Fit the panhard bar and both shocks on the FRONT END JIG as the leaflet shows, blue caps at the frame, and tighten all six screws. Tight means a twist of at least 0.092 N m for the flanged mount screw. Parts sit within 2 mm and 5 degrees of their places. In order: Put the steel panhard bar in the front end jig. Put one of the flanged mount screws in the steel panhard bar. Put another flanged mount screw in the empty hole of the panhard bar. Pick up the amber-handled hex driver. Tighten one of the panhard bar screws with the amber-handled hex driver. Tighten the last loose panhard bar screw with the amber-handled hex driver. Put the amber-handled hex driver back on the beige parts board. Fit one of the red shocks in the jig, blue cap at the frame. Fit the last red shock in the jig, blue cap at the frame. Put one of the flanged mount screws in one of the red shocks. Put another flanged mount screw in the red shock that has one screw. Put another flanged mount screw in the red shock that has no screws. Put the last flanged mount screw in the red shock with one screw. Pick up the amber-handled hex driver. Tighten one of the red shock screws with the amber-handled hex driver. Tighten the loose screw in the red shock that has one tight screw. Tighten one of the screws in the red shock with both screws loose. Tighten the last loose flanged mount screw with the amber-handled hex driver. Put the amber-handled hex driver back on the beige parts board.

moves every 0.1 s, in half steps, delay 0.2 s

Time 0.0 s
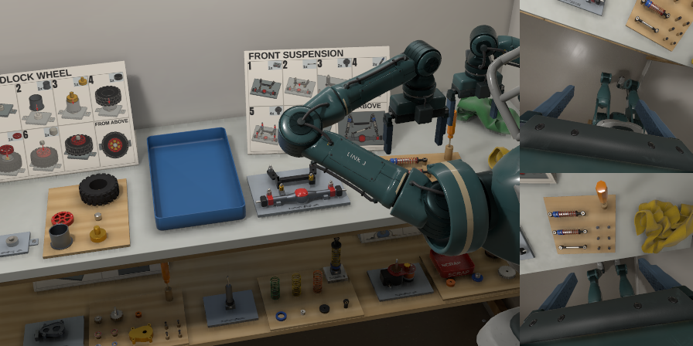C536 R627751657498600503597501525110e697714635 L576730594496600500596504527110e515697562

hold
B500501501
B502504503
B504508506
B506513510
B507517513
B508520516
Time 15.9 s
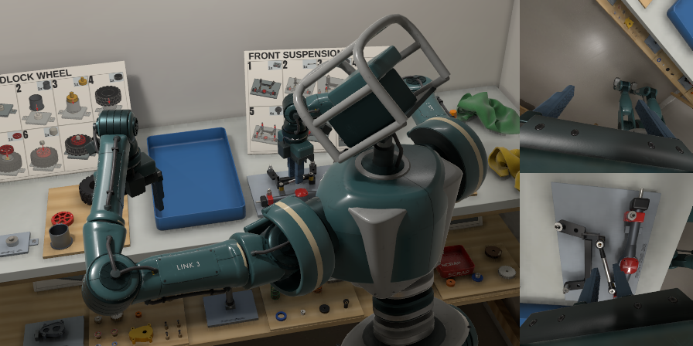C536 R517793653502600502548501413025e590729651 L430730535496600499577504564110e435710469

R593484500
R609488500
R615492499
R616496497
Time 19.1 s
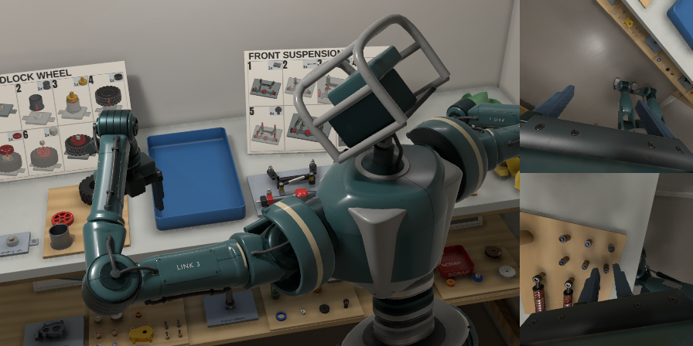C536 R622799652502600502547501412025e667720599 L430730535496600499577504564110e435710470

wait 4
R500500500500500500476
hold
hold
hold
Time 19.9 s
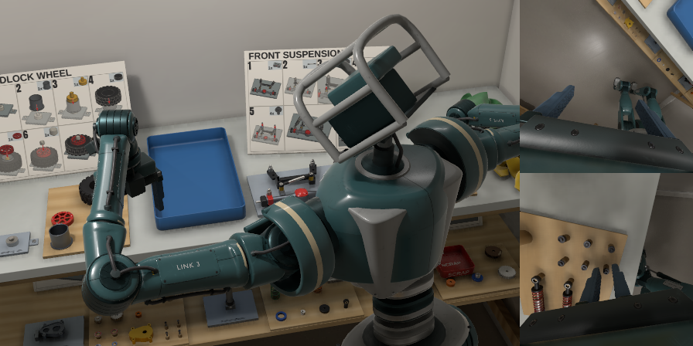C536 R622799652502600502547501412017e667720599 L430730535496600499577504564110e435710470

hold
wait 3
R500488500
R496474500
R482462499e500508500
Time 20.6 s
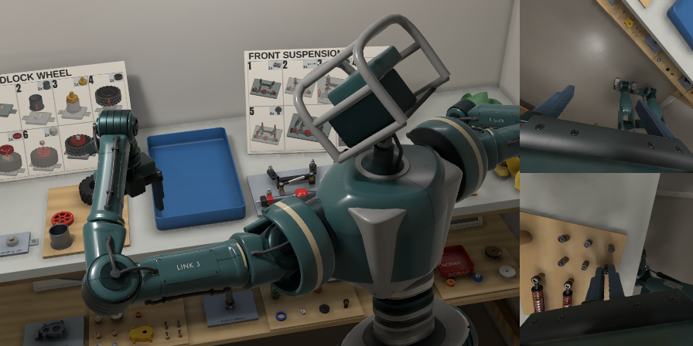C536 R622799652502600502547501412009e667720599 L430730535496600499577504564110e435710470

R463454499e495510513
R431454498e485510540
R402460497
R385468497
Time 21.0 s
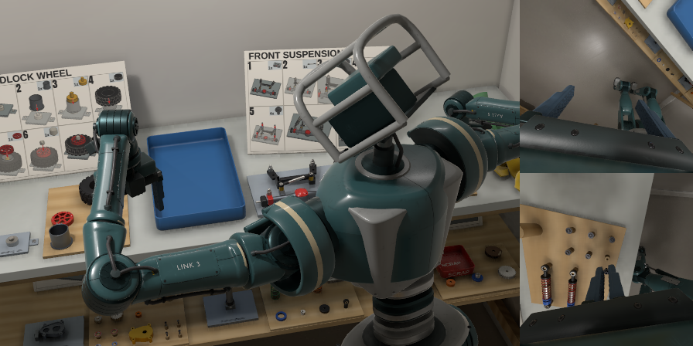C536 R618791652502600503547501412009e667721599 L430730534496600499577504564110e435710469

R383478493
R380484493
R378488494
R378492494
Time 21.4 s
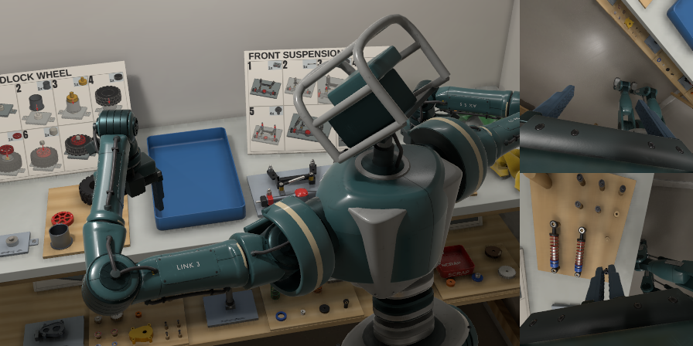C536 R594784650503600502547501412009e659722617 L430730535496600499577504564110e435710470

R380496493
R381496496e395500574
R380498498e389498564
R379500500e382500553
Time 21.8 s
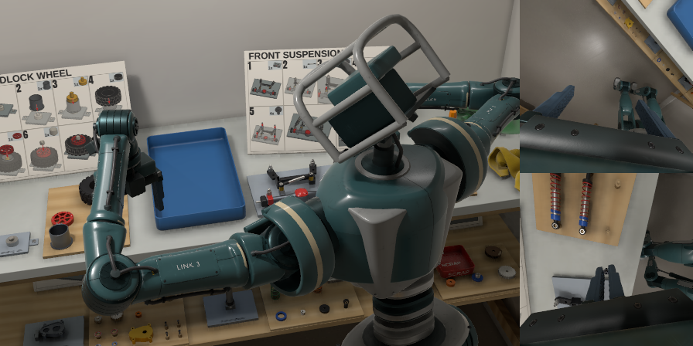C536 R567782649503600502547501412009e639724637 L430730535496600499577504564110e435710470

R379502500
R377502499
R379502495
R386506495
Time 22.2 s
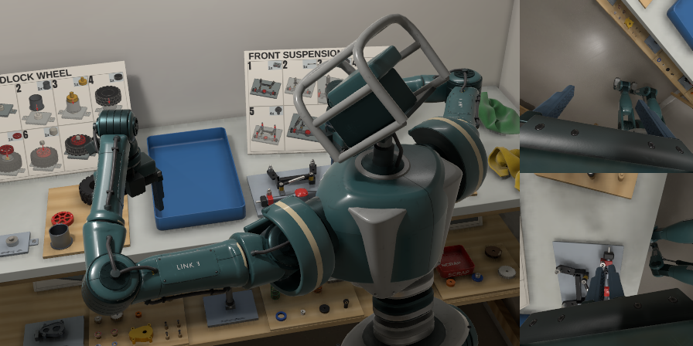C536 R541782649503600502547501412009e613724649 L430730535496600499577504564110e435710469

R398514495
R421520499
R443522501
R471522501
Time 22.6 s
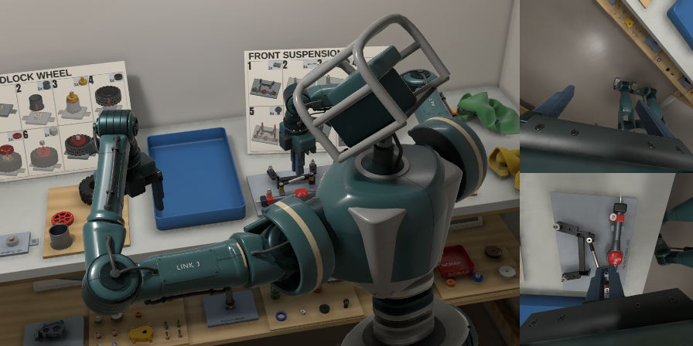C536 R516784647503600502547500412009e589726651 L430730535496600499577504564110e435710469

R490522501
R499514502
hold
hold
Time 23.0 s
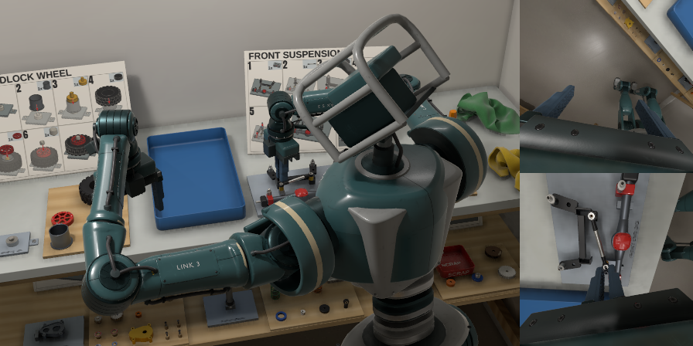C536 R508788647502600502547501412009e581728650 L430730535496600499577504564110e435710469

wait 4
R498502499
R498504499
R498506499
R498506499
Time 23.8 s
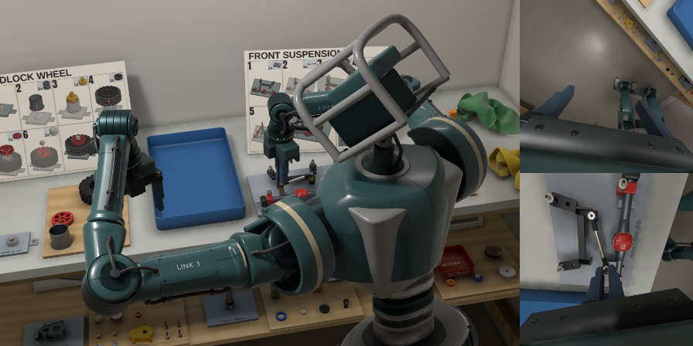C536 R508789647502600502547501412009e581728650 L430730535496600499577504564110e435710469

R500508500
R500508500
R500508500
R500512500
